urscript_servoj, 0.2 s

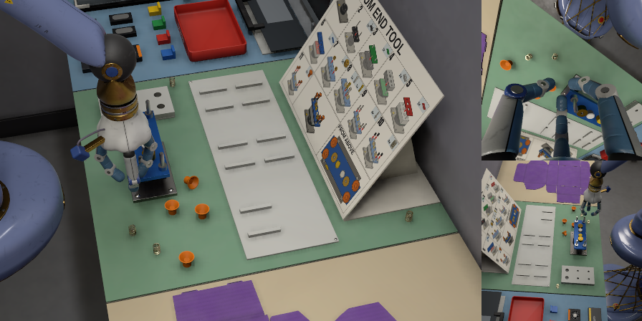R joints 40 1 28 135 -1 43 -99, 349 -64 115, 2 -1 -100, 3 100 -1, 24, tips 0 -20 147, 18 10 146, -18 10 146. Torso joints 539. Base. Camera 231 -1067 1092, 22 69 -69, 95 -30 0
servoj([0.6994, 0.0180, 0.4909, 2.3622, -0.0203, 0.7453, -1.7358])
rq_move(211)
set_thumb([0.000, -0.020, 0.147])
set_index([0.018, 0.010, 0.146])
set_middle([-0.018, 0.010, 0.146])
set_torso([0.539])
set_base([0.000, 0.000, 0.0000])

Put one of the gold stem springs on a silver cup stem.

servoj([0.7461, 0.1239, 0.4857, 2.4165, -0.1066, 0.6102, -1.7181])
set_middle([-0.017, 0.010, 0.146])
